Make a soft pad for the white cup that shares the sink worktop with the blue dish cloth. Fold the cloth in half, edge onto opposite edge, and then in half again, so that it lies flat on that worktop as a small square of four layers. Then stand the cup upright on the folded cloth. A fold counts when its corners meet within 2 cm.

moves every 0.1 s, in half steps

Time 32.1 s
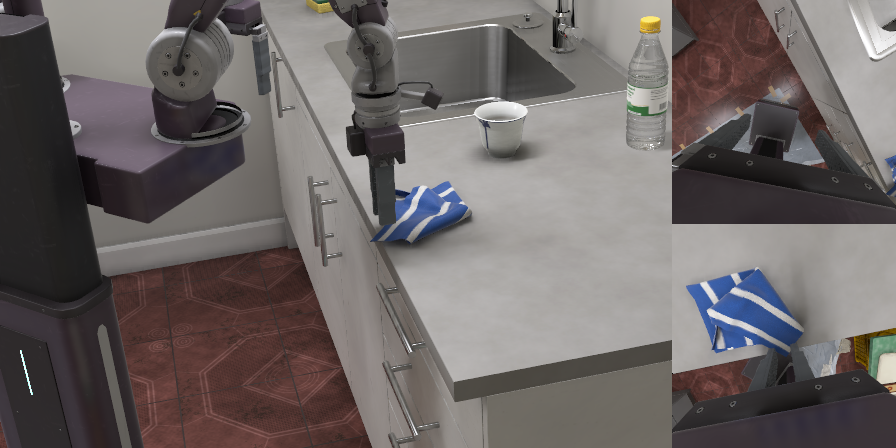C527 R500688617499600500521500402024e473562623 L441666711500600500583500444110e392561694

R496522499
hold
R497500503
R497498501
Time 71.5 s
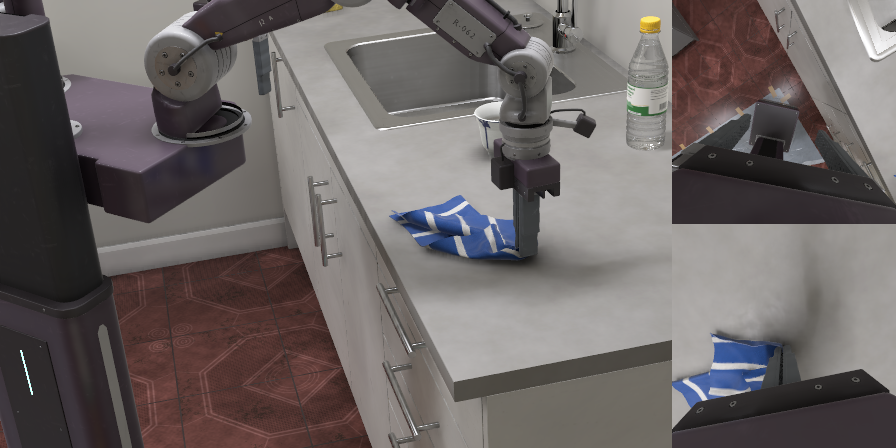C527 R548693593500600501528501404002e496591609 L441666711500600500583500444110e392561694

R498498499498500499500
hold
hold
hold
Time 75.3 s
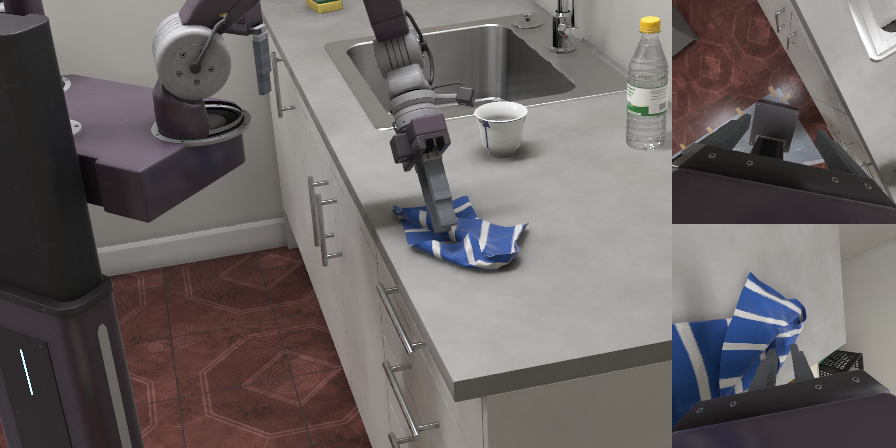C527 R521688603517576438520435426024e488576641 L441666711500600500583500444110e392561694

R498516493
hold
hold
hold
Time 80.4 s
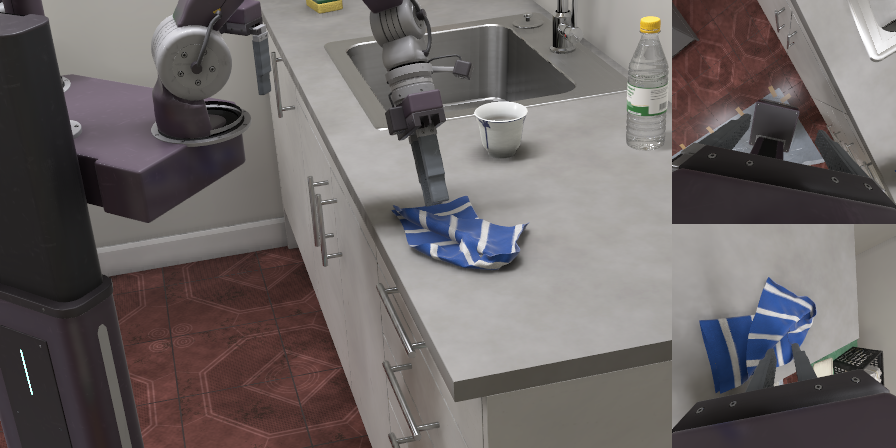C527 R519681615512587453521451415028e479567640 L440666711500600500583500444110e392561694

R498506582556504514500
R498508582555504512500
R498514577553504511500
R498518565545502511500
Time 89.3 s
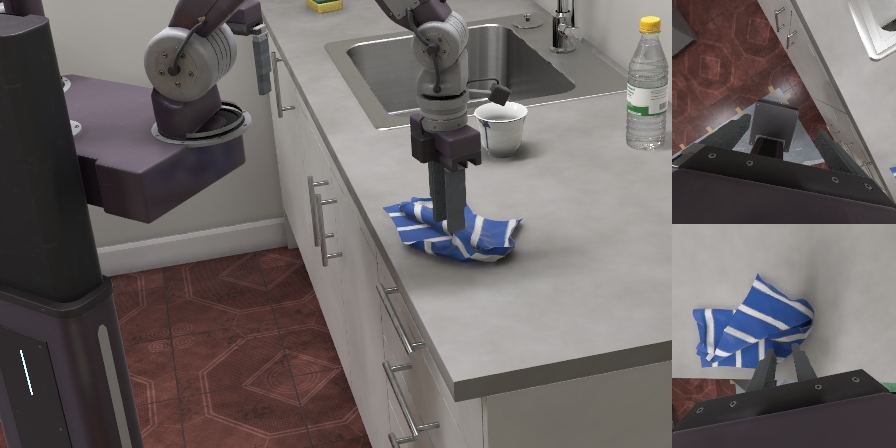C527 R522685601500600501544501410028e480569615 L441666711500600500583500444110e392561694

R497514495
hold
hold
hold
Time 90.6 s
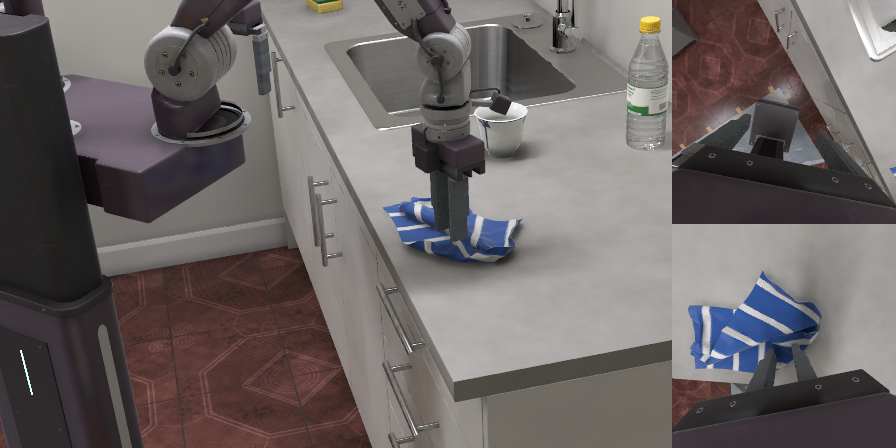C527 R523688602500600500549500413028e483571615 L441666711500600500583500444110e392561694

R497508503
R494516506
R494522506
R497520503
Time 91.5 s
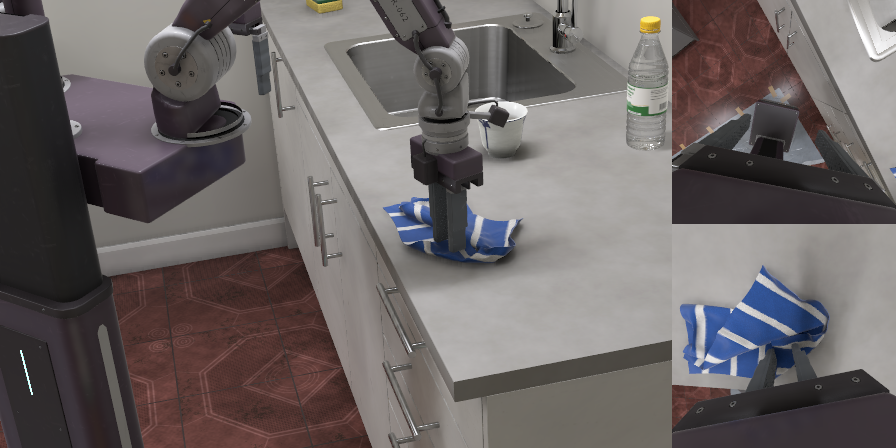C527 R522693603500600500549500413028e485574614 L440666711500600500583500444110e392561694

R498502499498498499500
R497506501
R497508501
R499508502
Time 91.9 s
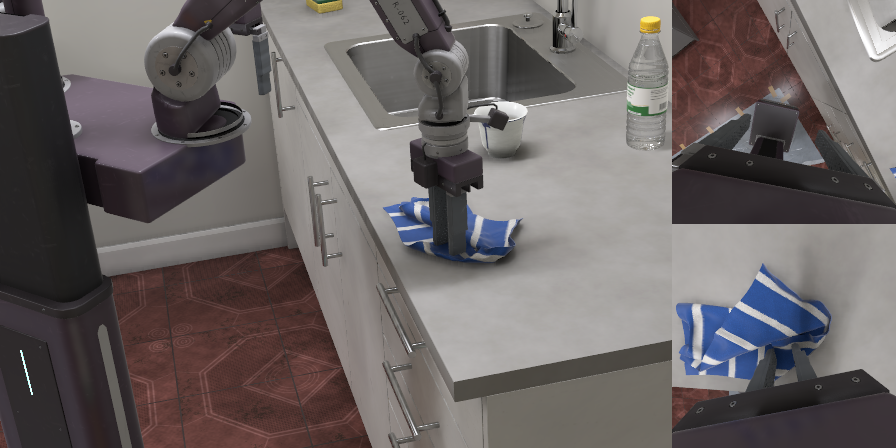C527 R522695603500600499550499413028e486574614 L441666711500600500583500444110e392561694

R500508500
R498508499
R497498501
hold
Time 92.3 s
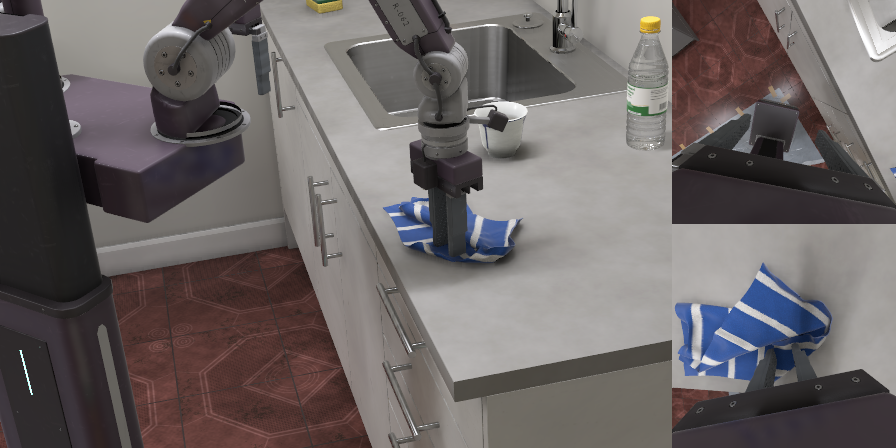C527 R522695604500600499550499413028e487575614 L440666711500600500583500444110e392561694

R500500500
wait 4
R498500499
R498502499500500500492
hold
hold
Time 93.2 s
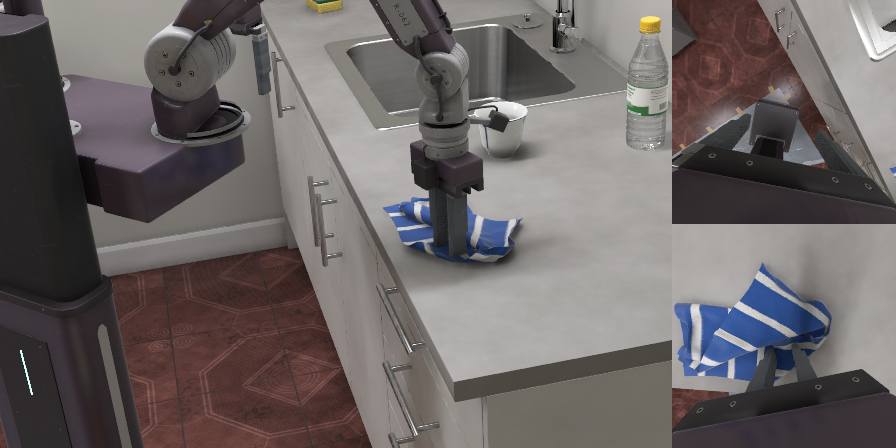C527 R522695603500600499550500413022e487575614 L440666711500600500583500444110e392561694

R498502499500500500492
hold
R498504499500500500494
hold
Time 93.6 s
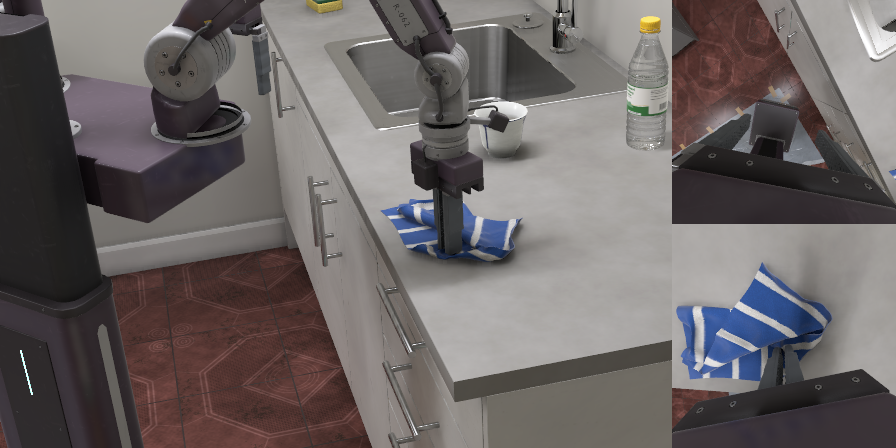C527 R522695603500600499550500413007e487575614 L440666711500600500583500444110e392561694

R497502501500500500497
hold
R497504501500500500497
hold
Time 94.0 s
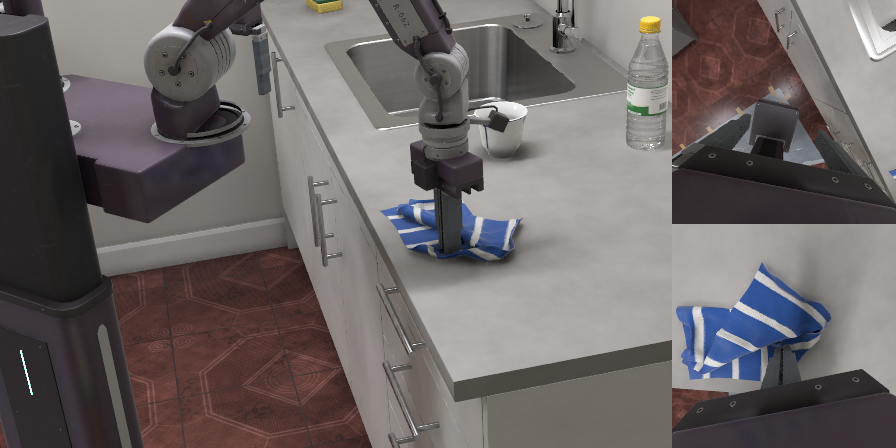C527 R522695603500600499550499413002e487575614 L440666711500600500583500444110e392561694

R497502501
hold
hold
R496490499500510500500
R496482494502520501500
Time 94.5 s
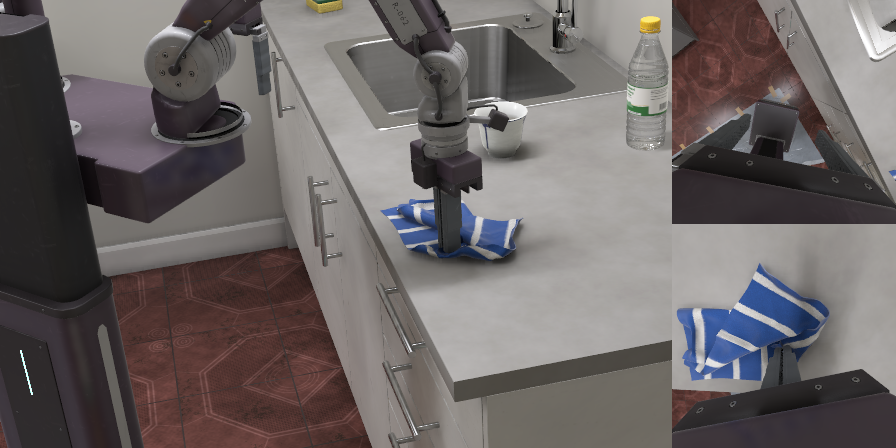C527 R522694603500600500546499411002e486574614 L441666711500600500583500444110e392561694

R493474489502532501500
R489468484500544500500
R487470481500552500500
R488476479500554500500
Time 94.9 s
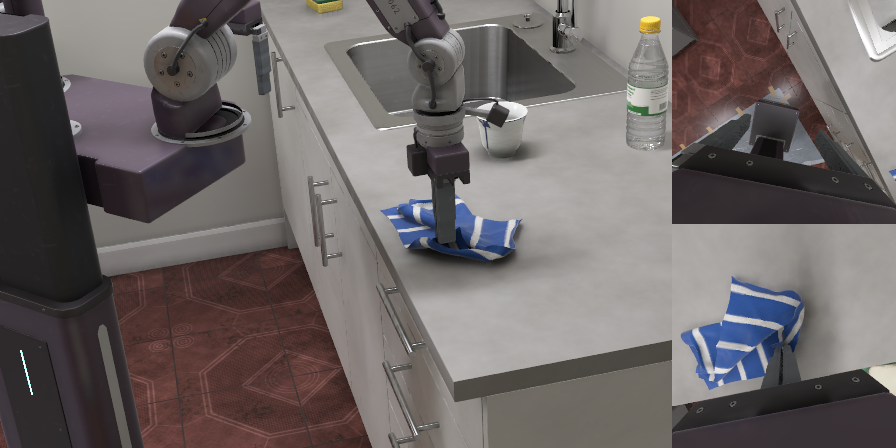C527 R521689600500600500520500402002e482571613 L440666711500600500583500444110e392561694

R490482478500556500500
R489486477499556502500
R489492477500556500500
R488496479500556500500
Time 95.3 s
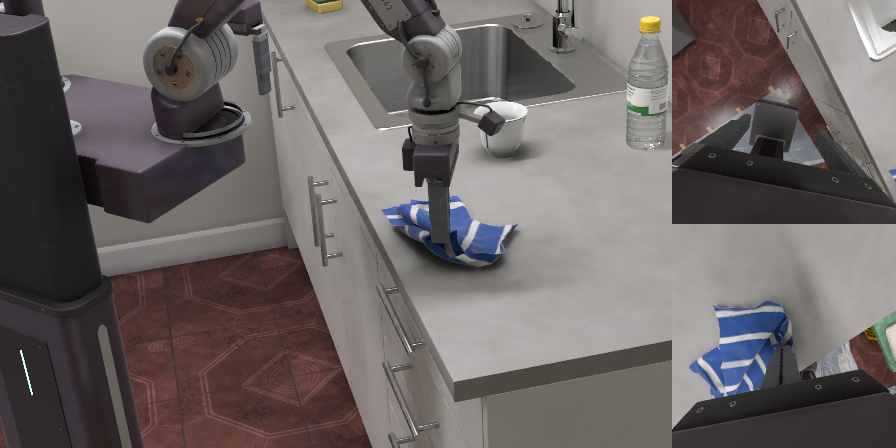C527 R519686595500600500474500403002e480570611 L441666711500600500583500444110e392561694

R488502479500556500500
R489506477500554500500
R489510477500554500500
R490512478498556499500
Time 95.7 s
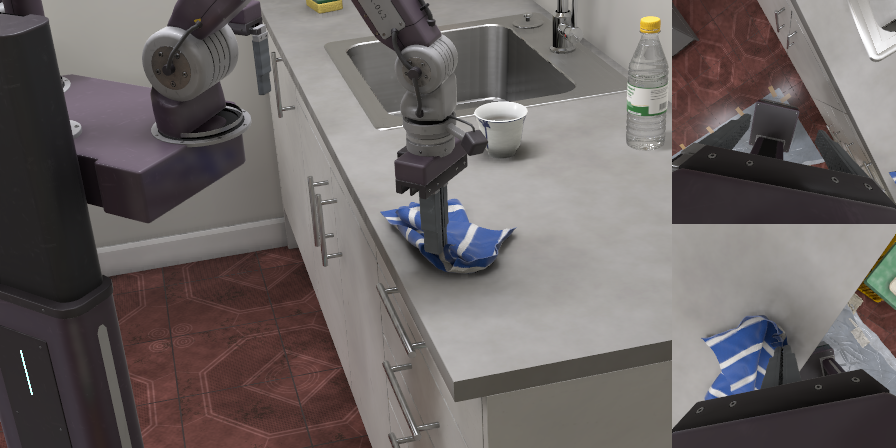C527 R516688590500600501438501421002e479570608 L440666711500600500583500444110e392561694

R490518478498556499500
R490524478500552500500
R493522483500540500500
R495514490500528500500
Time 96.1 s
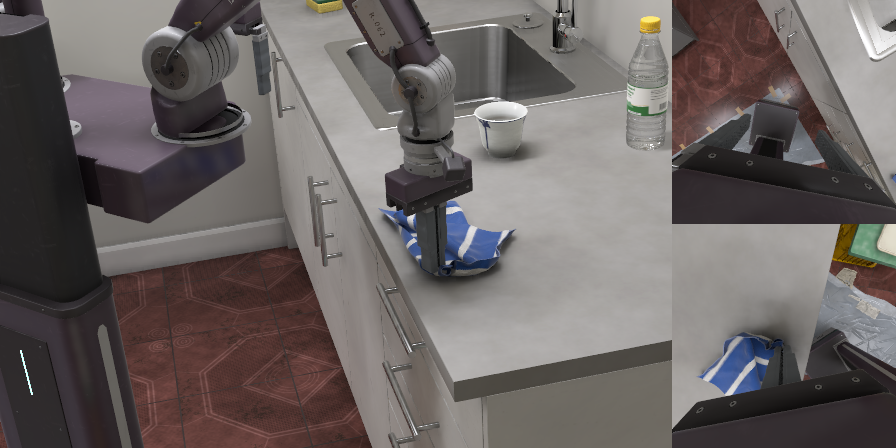C527 R515693586500600501416500446002e481573604 L441666711500600500583500444110e392561694

R497506495498514499500
R498500499
hold
R497498501500500500500
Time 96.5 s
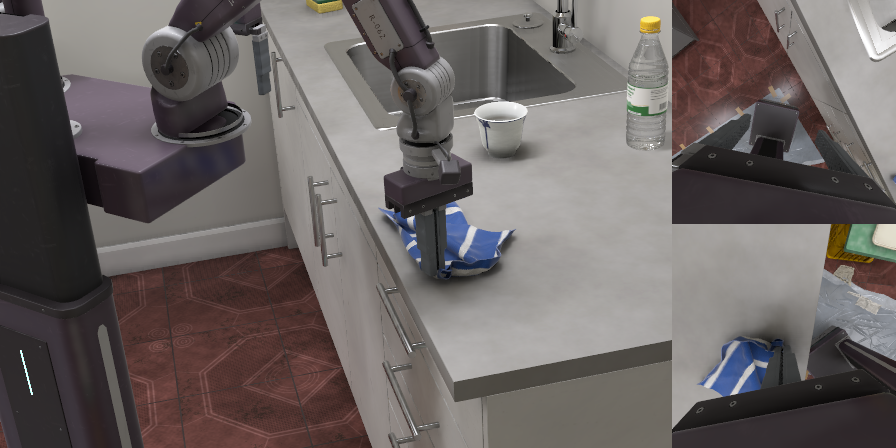C527 R515693585500600500414500450002e481574604 L440666711500600500583500444110e392561694

hold
hold
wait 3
R499496502500500500510
R501494503502500501513
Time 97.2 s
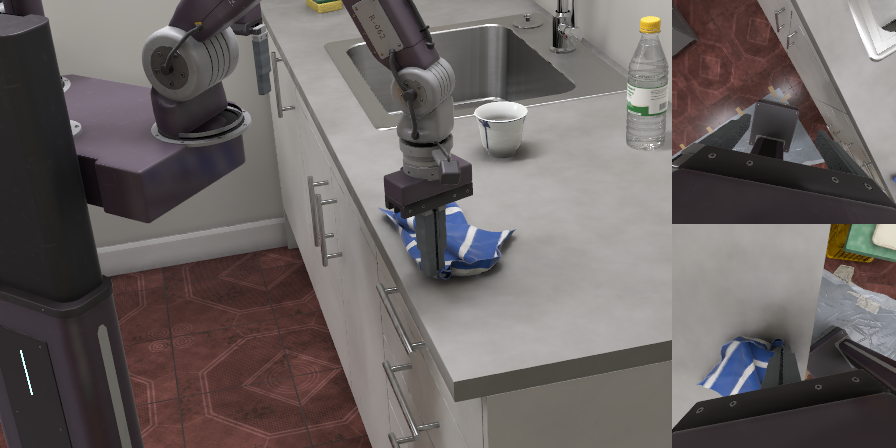C527 R515693585500600500414500450002e481574604 L440666711500600500583500444110e392561694

R501494503
R497492501
R497486501500502500500
R499476502500506500500
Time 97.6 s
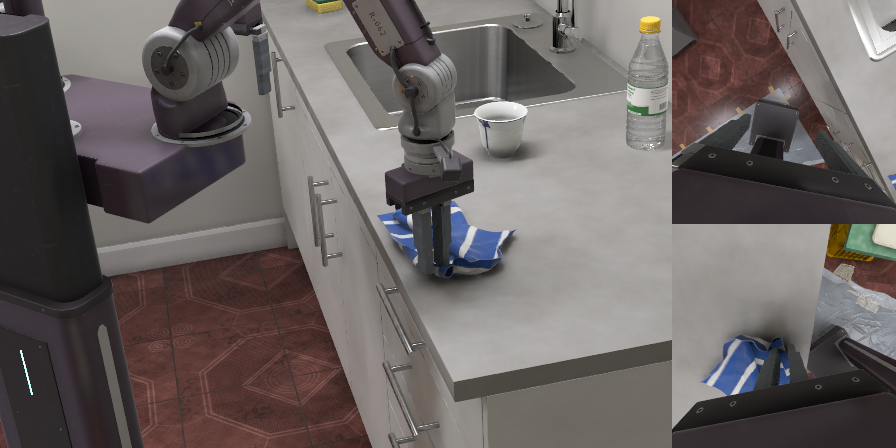C527 R515691585500600501413500450015e481573604 L441666711500600500583500444110e392561694

R508466507500514500500
R515460513500520500500
R518466514500522500500
R515478511500518500500
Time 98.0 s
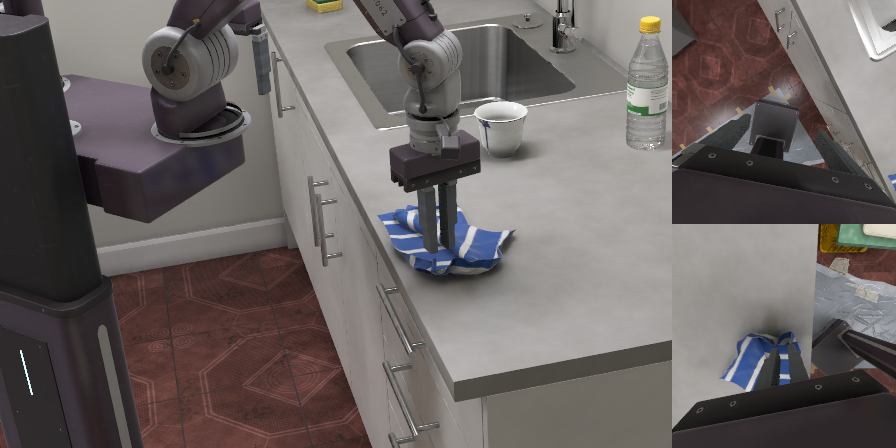C527 R518684587500600501408500461015e479570607 L440666711500600500583500444110e392561694

R508490507500510500500
hold
hold
hold
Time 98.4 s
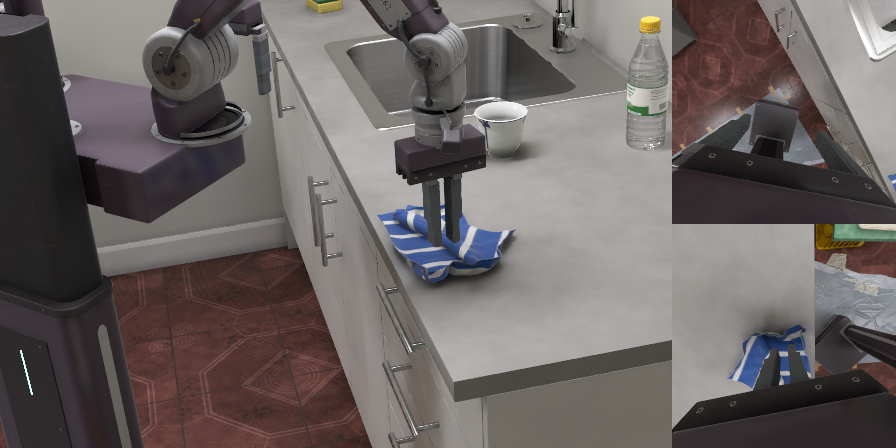C527 R519683588500600501406500465015e479570608 L441666711500600500583500444110e392561694

hold
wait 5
R497500501500490500500
R496502505497478501500
R495504509497462501500
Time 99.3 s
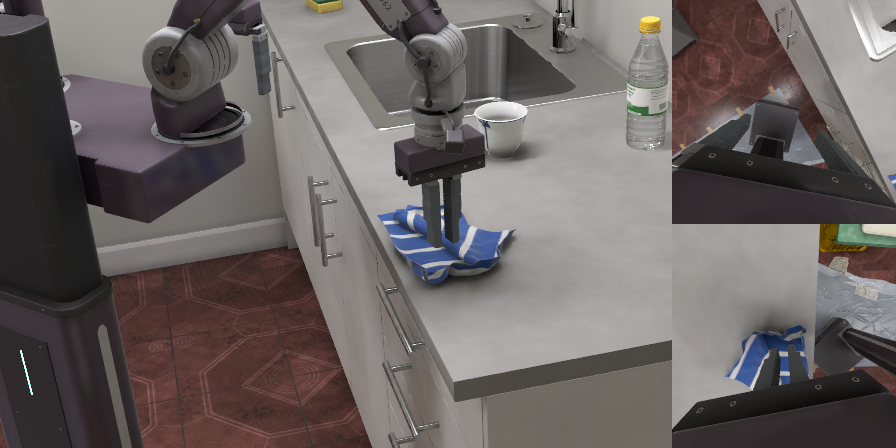C527 R519684588499600500409499458015e479570608 L440666711500600500583500444110e392561694

R496504513497446501500
R495506515497438501500
R493508515497436501500
R492508512499438502500
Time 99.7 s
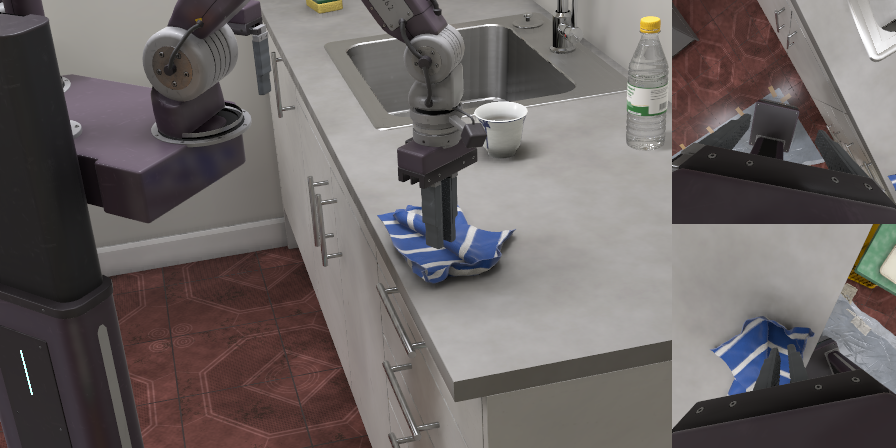C527 R518685591499600498434497425015e480570610 L441666711500600500583500444110e392561694

R494508511499442502500
R494512511497454501500
R495516509498470499500
R496522505500486500500
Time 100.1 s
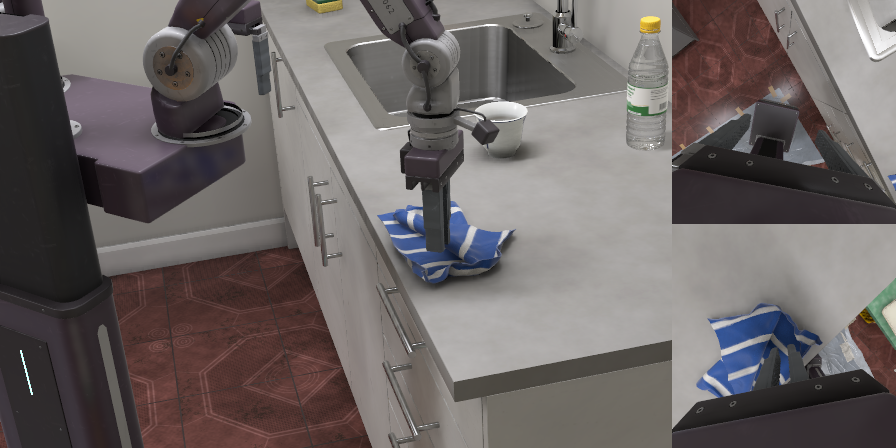C527 R517688593499600496463496407015e481571611 L441666711500600500583500444110e392561694

R497526501
R498526499
R498522499
R497512501
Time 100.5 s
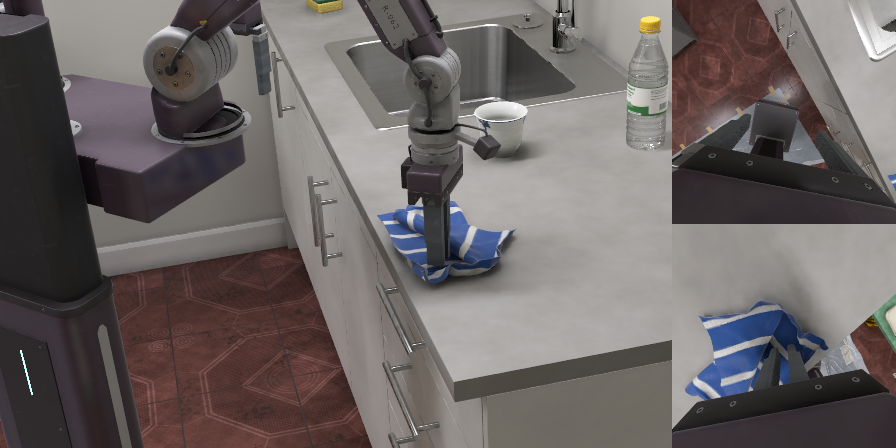C527 R517694593498600497465496407015e484574610 L441666711500600500583500444110e392561694

hold
hold
hold
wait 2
R500500500
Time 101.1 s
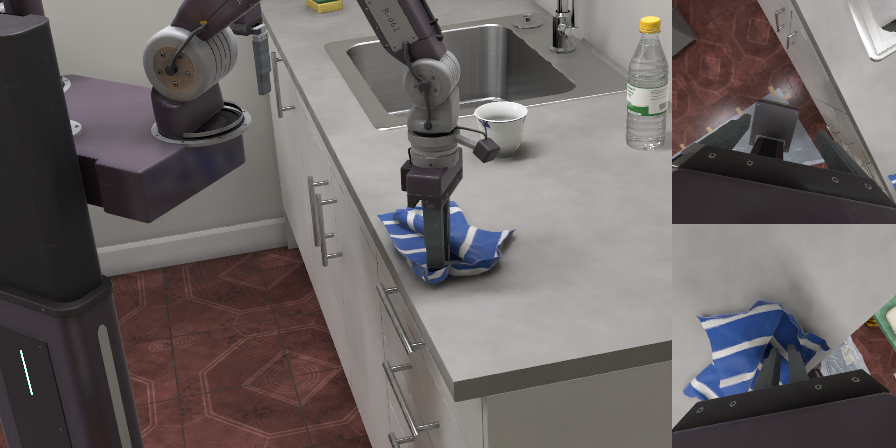C527 R517694593498600497464496407015e484574610 L441666711500600500583500444110e392561694

hold
R497502501
R496502499500500500511
R495502496
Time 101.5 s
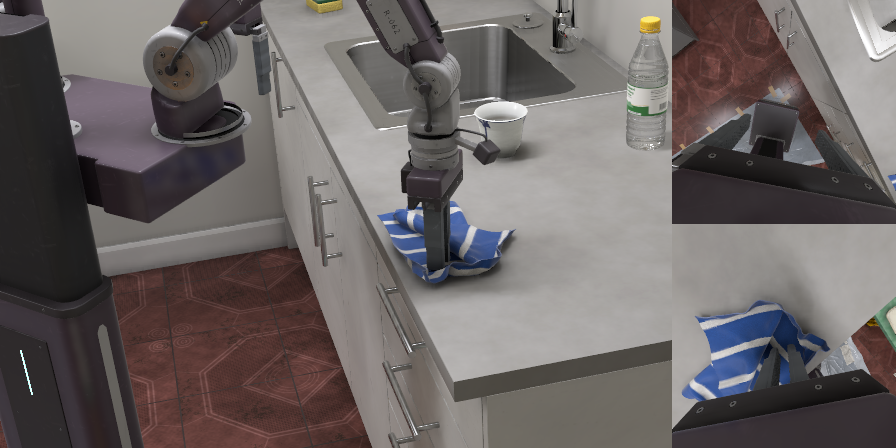C527 R517695593498600497464496407015e484574609 L441666711500600500583500444110e392561694

R494500492500500500523
R493502489
R494502487500500500511
R494502487
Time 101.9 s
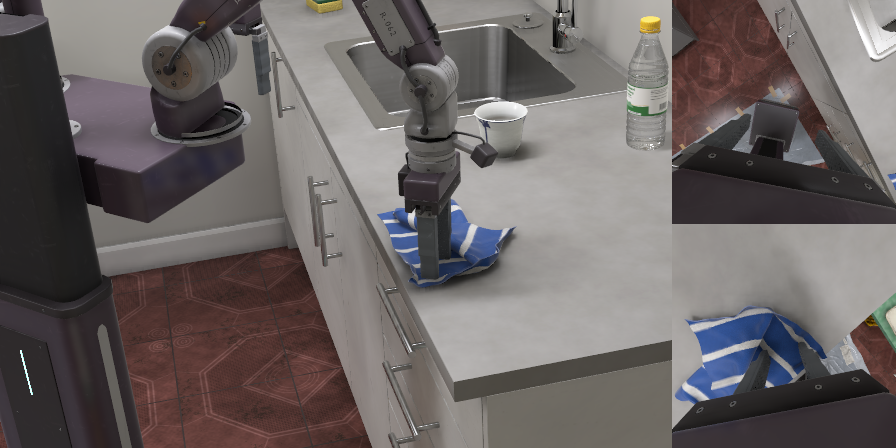C527 R516695591499600497464497407049e484575608 L440666711500600500583500444110e392561694

R494500487498500499512
R494500487
R494500487498500499511
R494500487
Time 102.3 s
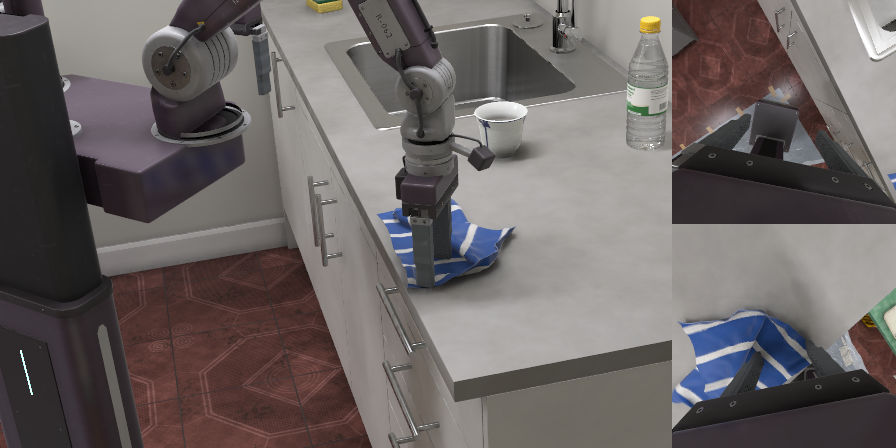C527 R515695588499600497464497407072e483574606 L440666711500600500583500444110e392561694

R492500487499500502511
R492500485
R494500487
hold
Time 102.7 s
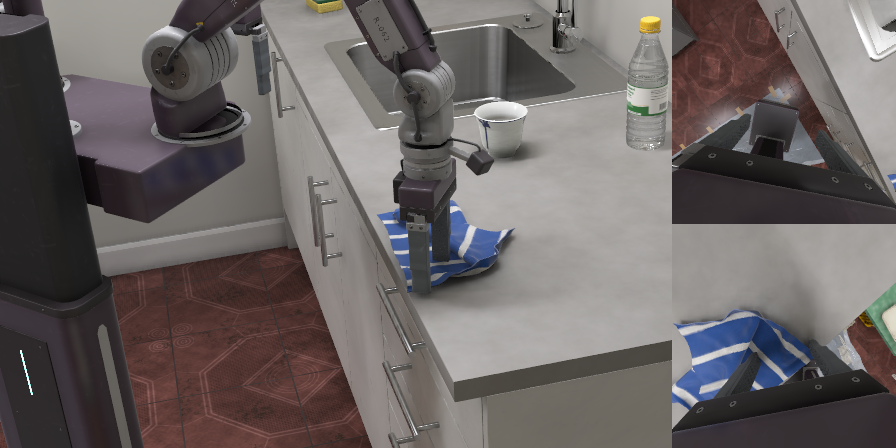C527 R514695585499600497464497407084e482575605 L440666711500600500583500444110e392561694

hold
hold
R498486499
R500472500498502499496
R506454506498506499500
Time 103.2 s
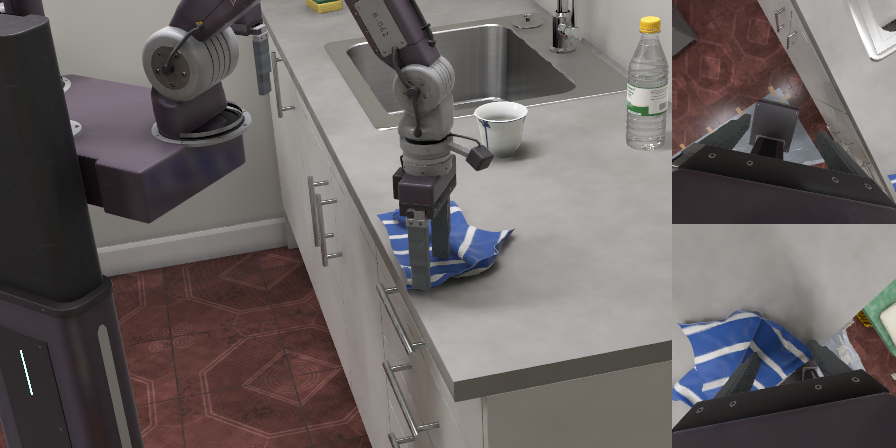C527 R514692585499600497464497407083e481573605 L441666711500600500583500444110e392561694

R517442518500516500480
R537450533503536499500
R555466545503554497485
R565482553503562497500
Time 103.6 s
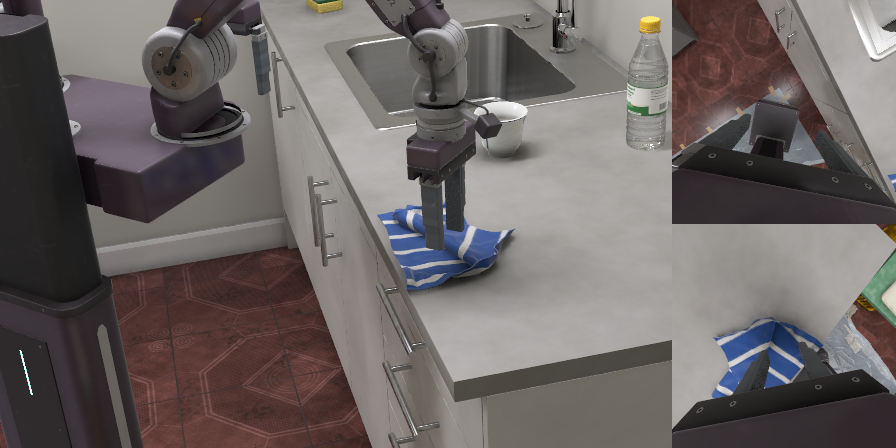C527 R522683591499600498443498418048e480570611 L440666711500600500583500444110e392561694

R568490556503564497489
R565500557503564497500
R561510558501564498490
R556520554501564498500
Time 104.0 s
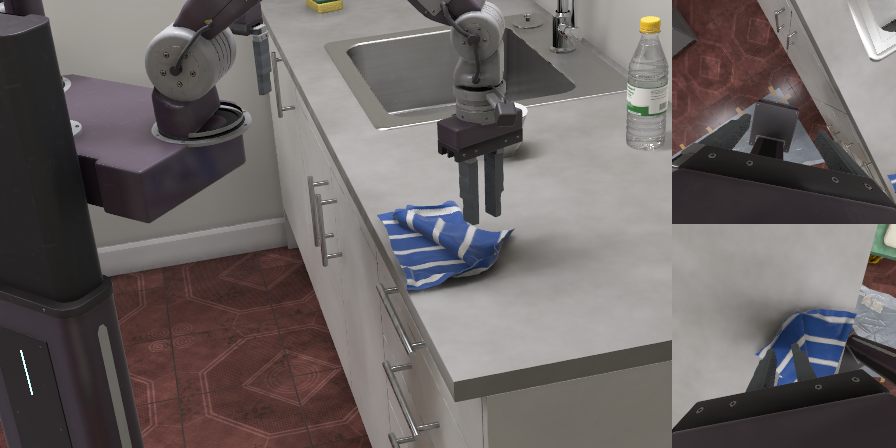C527 R536683603499600499412499453027e487575616 L441666711500600500583500444110e392561694

R550526548501558498500
R532528530501536496500
R515526513
R501516503501502498500
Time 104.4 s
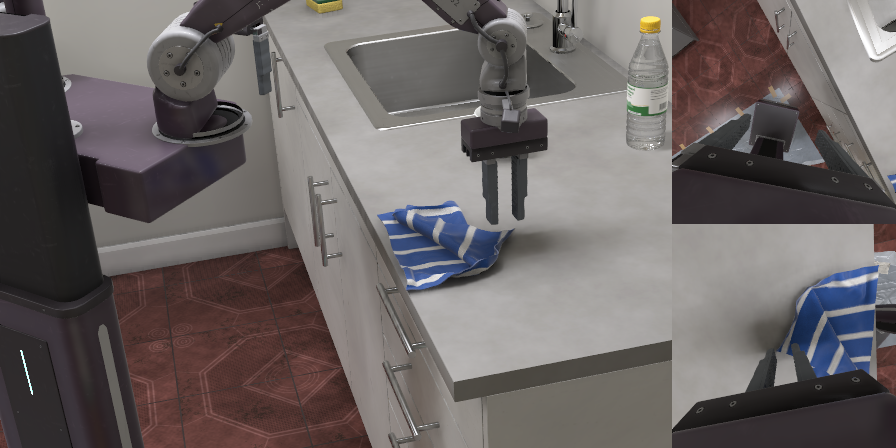C527 R543688610500600499402499479027e493581619 L441666711500600500583500444110e392561694

hold
hold
R497498501
hold
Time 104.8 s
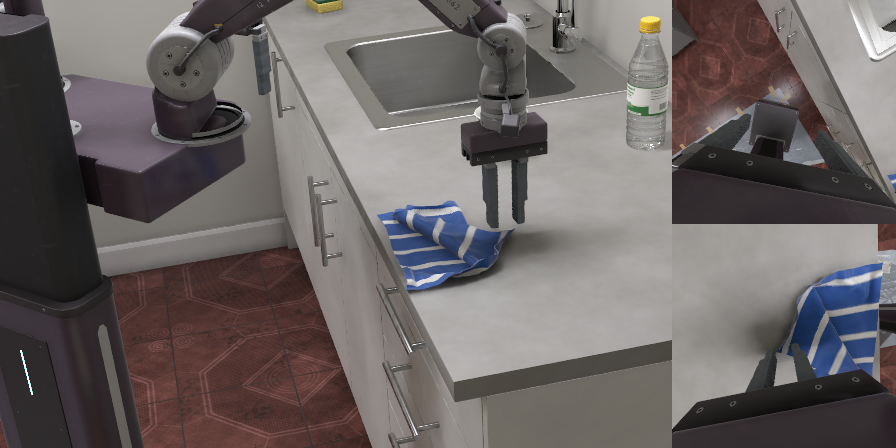C527 R543689610500600499402500479027e493582619 L440666711500600500583500444110e392561694

R497502501
R496508501
R495514503503500499500
R495516503
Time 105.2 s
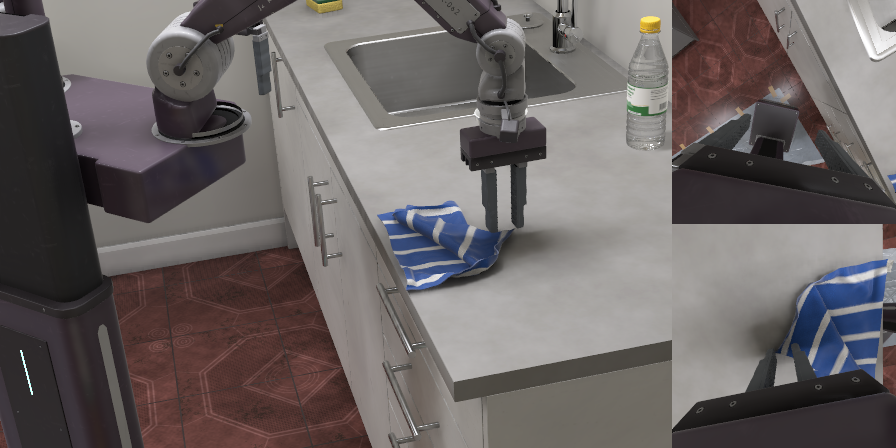C527 R543692610500600500402500479027e494583619 L441666711500600500583500444110e392561694

R496512501
hold
hold
R497498501
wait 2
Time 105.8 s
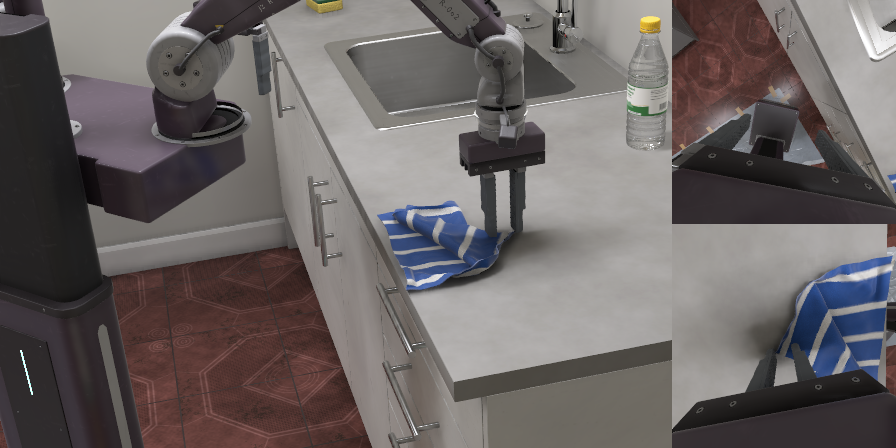C527 R543693610500600500402500479027e494583619 L441666711500600500583500444110e392561694

hold
R498500499
R498504499
R496508499
R496508499
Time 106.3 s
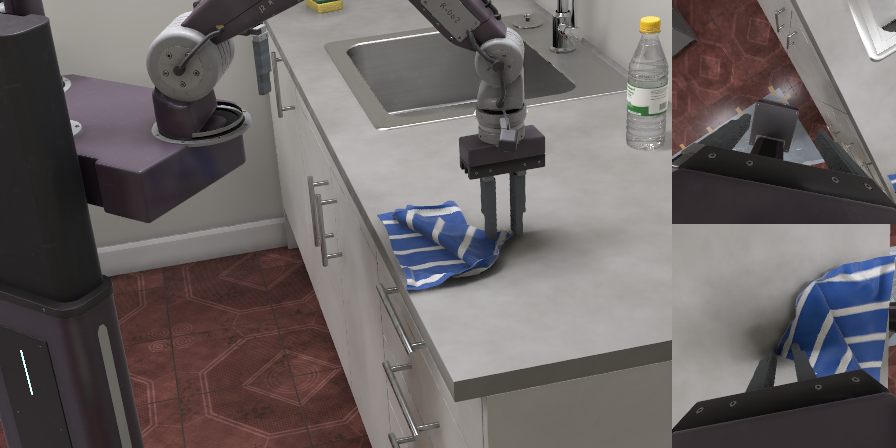C527 R542695610500600500402500479027e495584619 L441666711500600500583500444110e392561694

R497508501
R497508501
R498498499
hold
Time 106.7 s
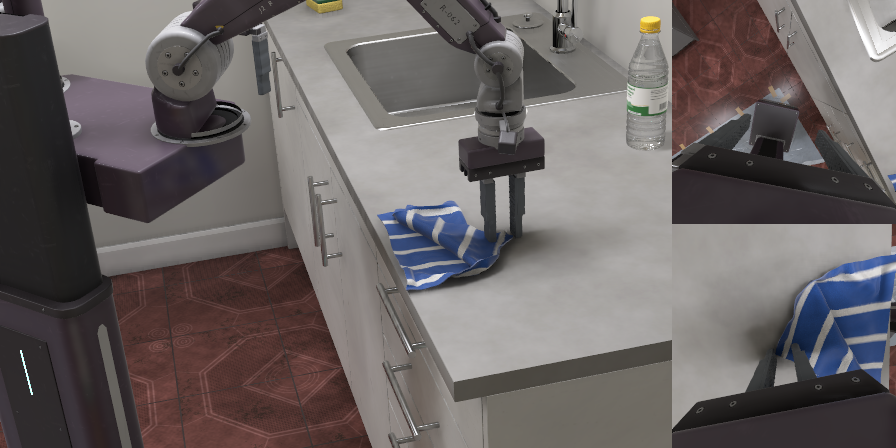C527 R542695610500600500402500479027e495585619 L440666711500600500583500444110e392561694

hold
R497498501
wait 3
R497500501
R497502501500500500492
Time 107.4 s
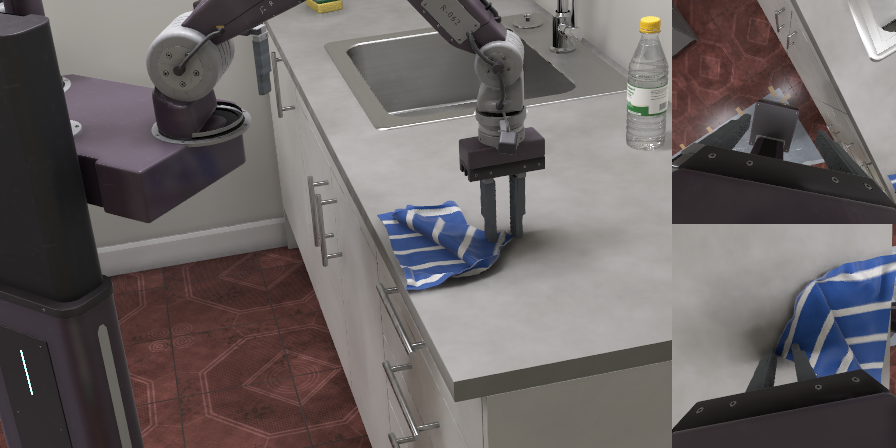C527 R542695610500600500402500479027e495584619 L441666711500600500583500444110e392561694

R497504501
R498506499
R498504499500500500492
hold
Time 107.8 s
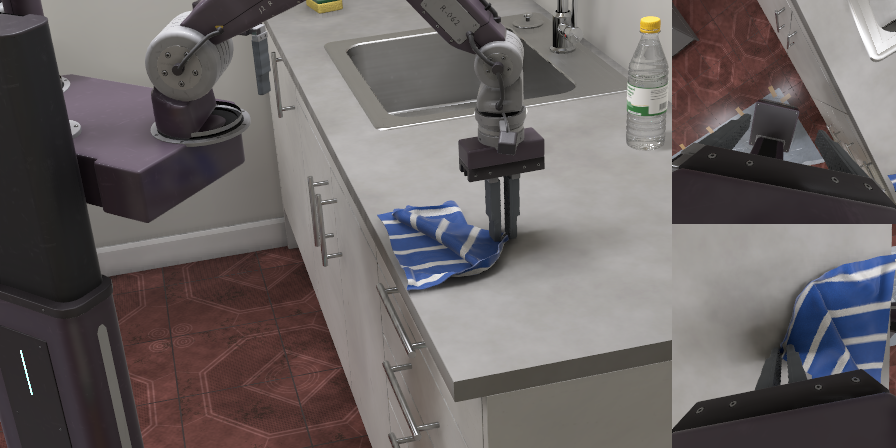C527 R542695610500600500402500479012e495585619 L440666711500600500583500444110e392561694

R500504500500500500495
hold
R499506502500500500497
hold
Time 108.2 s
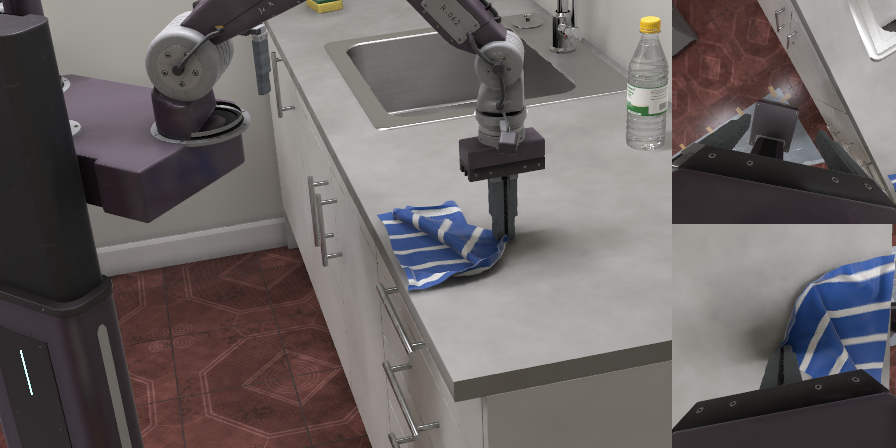C527 R542695610500600500402500479004e495585619 L440666711500600500583500444110e392561694

R497504501
hold
R498504499500500500497
hold
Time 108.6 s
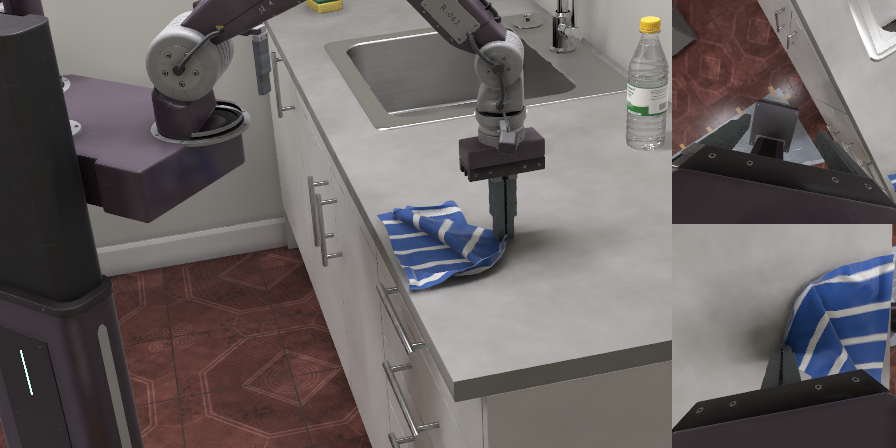C527 R542695610500600500402500478002e495585619 L440666711500600500583500444110e392561694

hold
hold
R510498503
R523494506
R541492509
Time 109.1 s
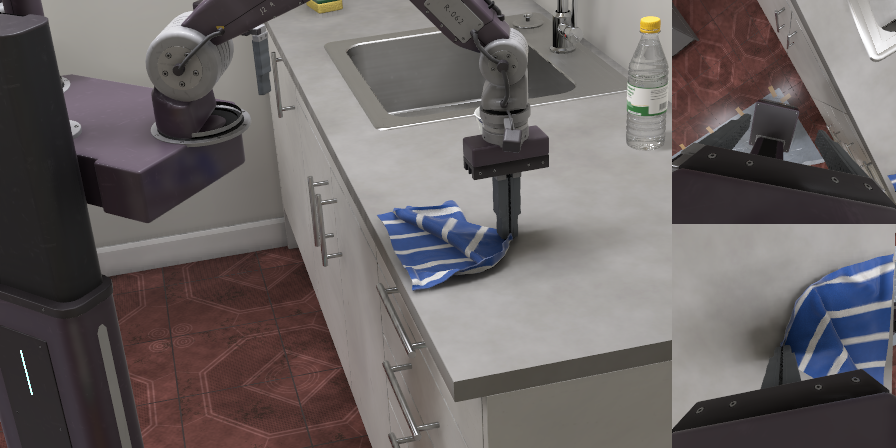C527 R545695611500600500402500478002e496586619 L440666711500600500583500444110e392561694

R558492510
R566494511
R566498511
R554498509501500498500
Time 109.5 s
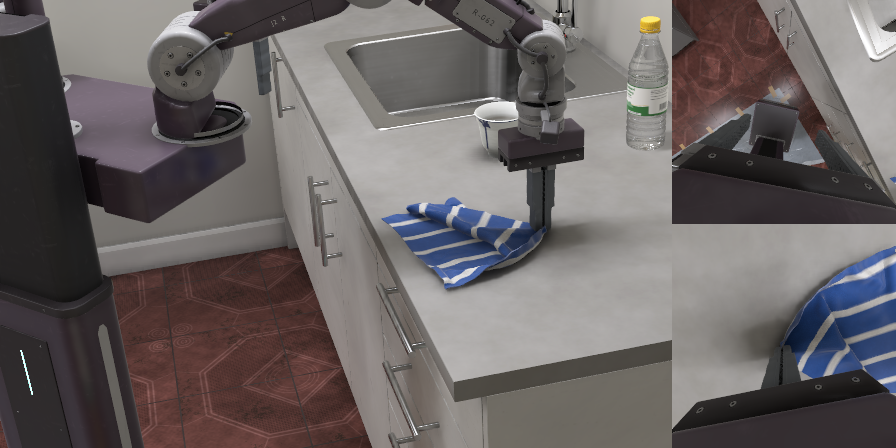C527 R558694613499600500402499479002e502597620 L441666711500600500583500444110e392561694

R535498507
R518498504
hold
hold
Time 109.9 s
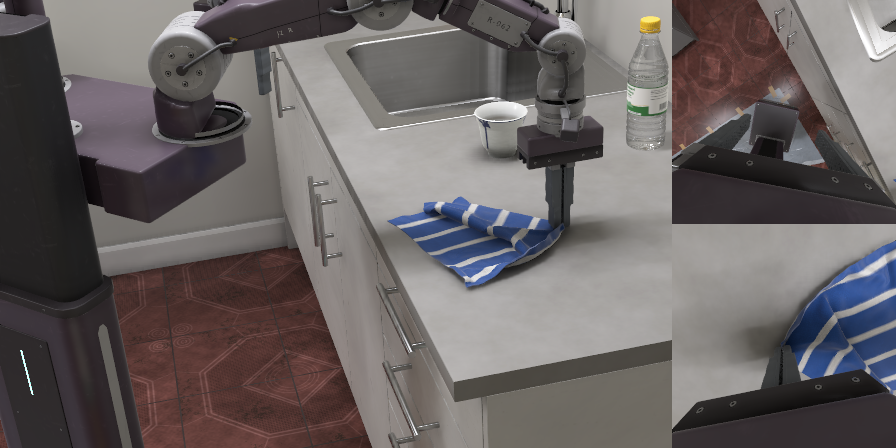C527 R563694614500600500402500479002e504603621 L441666711500600500583500444110e392561694

hold
hold
R493486496500492500500
R489472490500484500500
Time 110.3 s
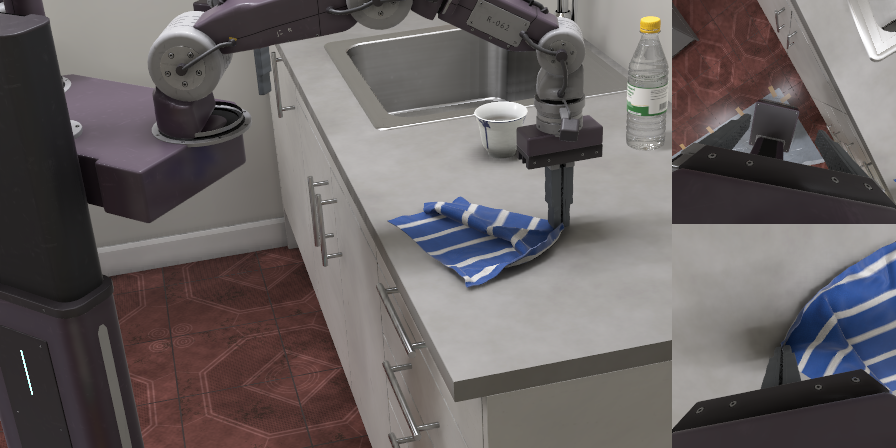C527 R563693614500600500403500476002e504602621 L441666711500600500583500444110e392561694

R477454482503472499500
R467444472504462499500
R459442465510460495500
R454450460516460490500
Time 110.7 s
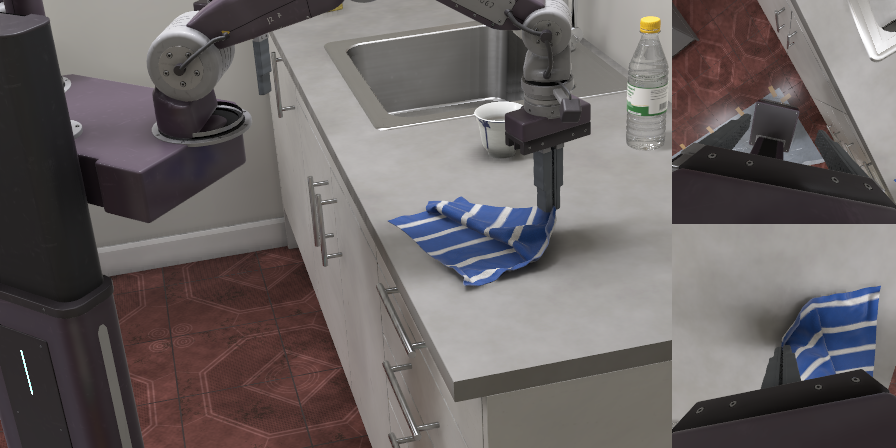C527 R558683608502600504411504454002e498590617 L441666711500600500583500444110e392561694

R451456457521460488500
R451462457521460488500
R452476459521462486500
R454490460522464484500
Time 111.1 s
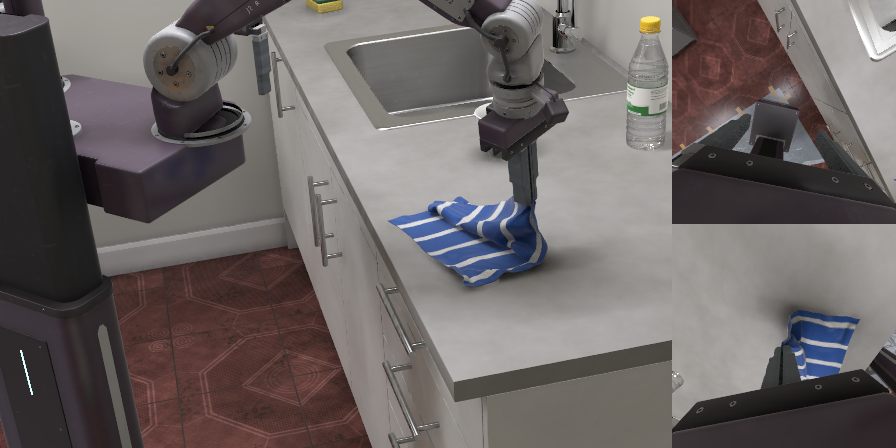C527 R548676599509598520429520433002e489581607 L440666711500600500583500444110e392561694

R456502460523466480500
R456510462524468478500
R455516464526468477500
R459520465525468476500
